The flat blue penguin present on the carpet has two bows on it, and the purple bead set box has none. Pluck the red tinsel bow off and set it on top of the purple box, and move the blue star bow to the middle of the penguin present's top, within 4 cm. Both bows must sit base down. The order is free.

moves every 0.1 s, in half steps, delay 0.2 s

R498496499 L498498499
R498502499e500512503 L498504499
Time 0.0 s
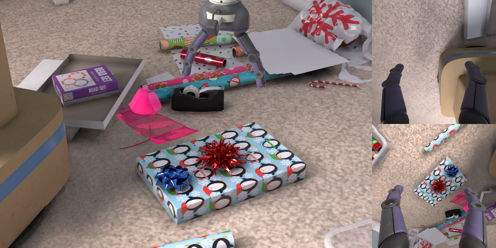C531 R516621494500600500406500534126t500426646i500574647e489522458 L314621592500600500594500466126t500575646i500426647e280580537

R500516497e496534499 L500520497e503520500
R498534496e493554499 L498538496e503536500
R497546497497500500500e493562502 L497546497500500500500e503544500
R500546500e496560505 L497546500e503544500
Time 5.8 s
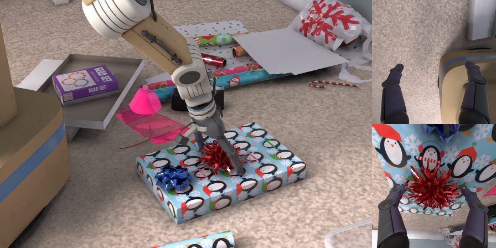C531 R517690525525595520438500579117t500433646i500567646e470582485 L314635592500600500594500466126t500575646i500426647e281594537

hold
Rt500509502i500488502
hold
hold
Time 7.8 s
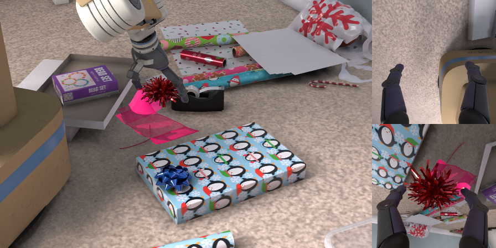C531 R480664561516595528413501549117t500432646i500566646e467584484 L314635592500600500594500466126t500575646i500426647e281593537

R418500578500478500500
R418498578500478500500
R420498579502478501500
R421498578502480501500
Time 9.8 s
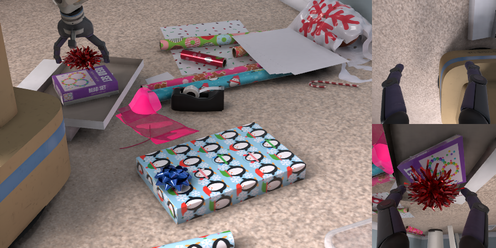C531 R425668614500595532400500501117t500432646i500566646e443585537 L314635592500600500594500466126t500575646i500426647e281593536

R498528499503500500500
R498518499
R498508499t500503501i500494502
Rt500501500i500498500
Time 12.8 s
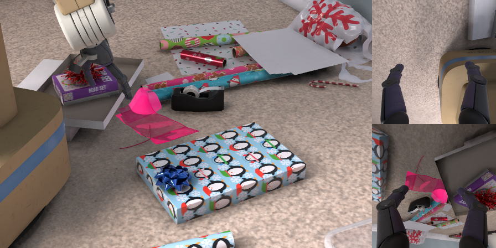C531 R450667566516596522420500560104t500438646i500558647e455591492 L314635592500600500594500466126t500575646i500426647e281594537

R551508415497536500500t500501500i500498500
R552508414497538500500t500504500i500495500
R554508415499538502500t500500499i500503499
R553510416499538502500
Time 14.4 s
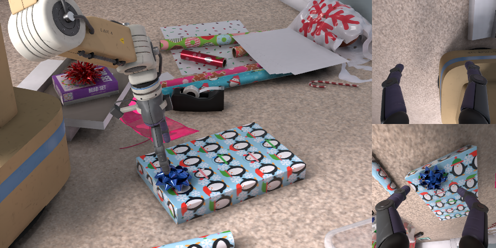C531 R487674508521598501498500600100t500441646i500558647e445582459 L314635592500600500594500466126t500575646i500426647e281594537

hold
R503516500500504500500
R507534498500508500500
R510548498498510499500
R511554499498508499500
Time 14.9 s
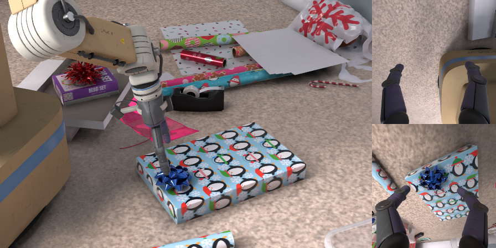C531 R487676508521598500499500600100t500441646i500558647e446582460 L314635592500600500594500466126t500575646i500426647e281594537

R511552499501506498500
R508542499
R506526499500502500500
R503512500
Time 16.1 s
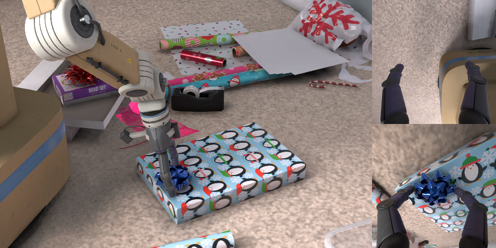C531 R491691507521598499506500600084t500450645i500551646e449587469 L314635592500600500594500466126t500575646i500426647e281594537

Rt500499500i500493500
Rt500504500i500486500
Rt500509500i500480499
hold
Rt500513499i500478498
Ri500478498
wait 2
R501488498t500511500i500479499
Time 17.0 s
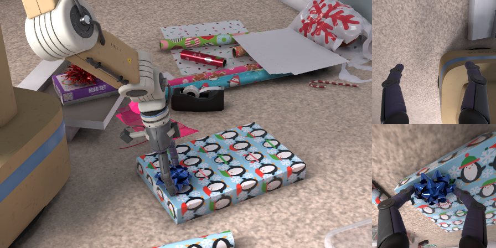C531 R491691508521598500506499600079t500452646i500547646e449587469 L314635592500600500594500466126t500575646i500426647e281594537

R509472502t500508500i500483499
R528458520t500504501i500489500
R545454534t500503500i500493500
R563466546500498500500
R574482555
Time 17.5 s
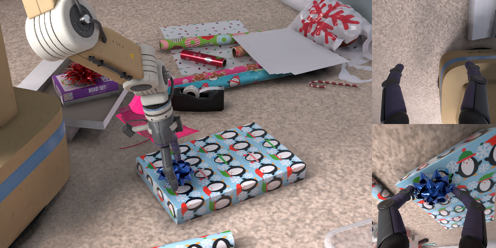C531 R493686509521598499506500600079t500450646i500546646e450586469 L314635592500600500594500466126t500575646i500426647e281594537

R572494554 L498498499
R562502548
R551514539
R537522528
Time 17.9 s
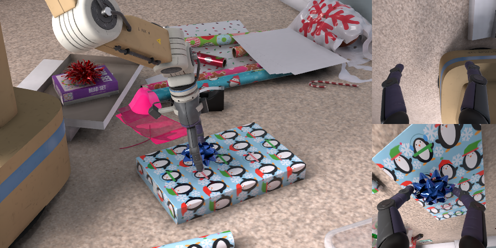C531 R508682520521598499505500600080t500449646i500545646e459587480 L314635592500600500594500466126t500575646i500426647e281594537

R525528517
R517528511
R508518506
R503508503
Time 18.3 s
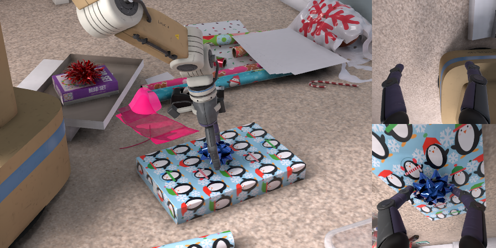C531 R516688526520598499505500600080t500449646i500545646e466586494 L314635592500600500594500466126t500575646i500426647e280593537

R500500500
hold
hold
Rt500503500i500497500
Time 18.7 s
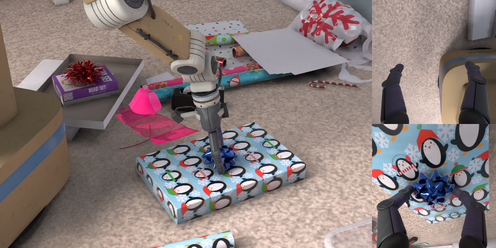C531 R518691527521598499505500600080t500449646i500545646e468586499 L314635592500600500594500466126t500575646i500426647e280593537

Rt500499500i500499500
Rt500498500i500502500
Rt500496500i500504500
Rt500490500i500513500
Rt500492500i500515500
Rt500497500i500516500
Ri500511499
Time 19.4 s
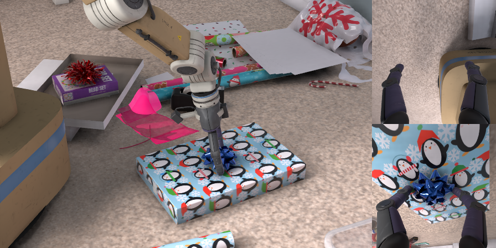C531 R517691527521598499505500600088t500444646i500548646e468586499 L314635592500600500594500466126t500575646i500426647e281593537

Rt500502500
Ri500499500
R497488500t500493500i500503500
R494472501i500502500
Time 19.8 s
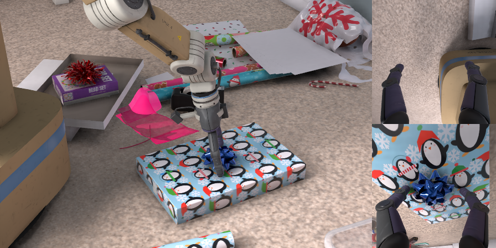C531 R517691527521598499505500600107t500441646i500564646e468586499 L314635592500600500594500466126t500575646i500426647e281594537

R492448501i500502500
R486426501
R484410500
R483404499
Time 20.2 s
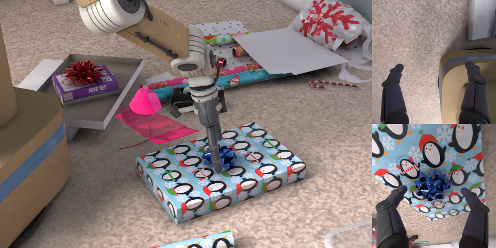C531 R516686528521598499505500600115t500434646i500566646e466586493 L314635592500600500594500466126t500575646i500426647e280593537

R484410500e471510482
R487428500
R493450499
R496472499
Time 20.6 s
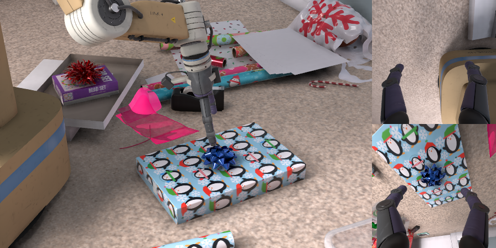C531 R513667528521598499505500600115t500434646i500566646e461587483 L314635592500600500594500466126t500575646i500426647e280593537

R497488500
hold
R500496500
hold
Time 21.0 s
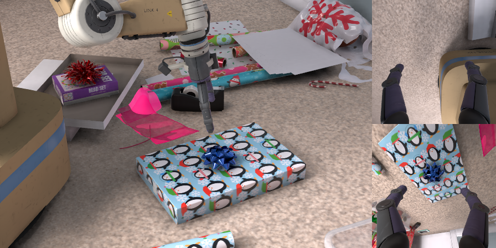C531 R512660527521598499505500600115t500434646i500566646e458589484 L314635592500600500594500466126t500575646i500426647e281593537

hold
hold
hold
hold
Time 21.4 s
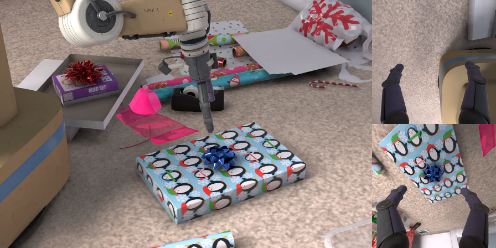C531 R512660527521598499505500600115t500434646i500566646e458589485 L314635592500600500594500466126t500575646i500426647e281593536

hold
hold
hold
hold
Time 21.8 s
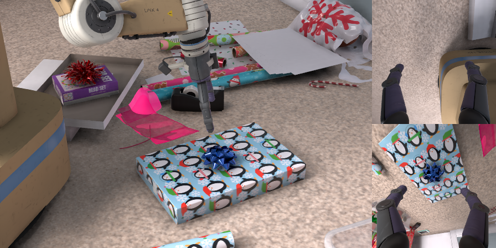C531 R512660527521598499505500600115t500434646i500566646e458589485 L314635592500600500594500466126t500575646i500426647e281593536

hold
hold
hold
hold
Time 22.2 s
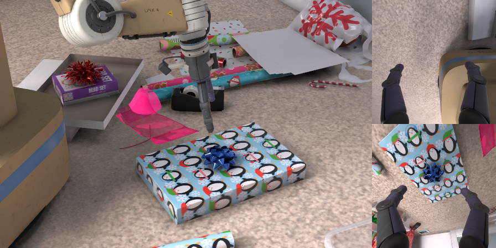C531 R512660527521598499505500600115t500434646i500566646e458589485 L314635592500600500594500466126t500575646i500426647e281593536

done
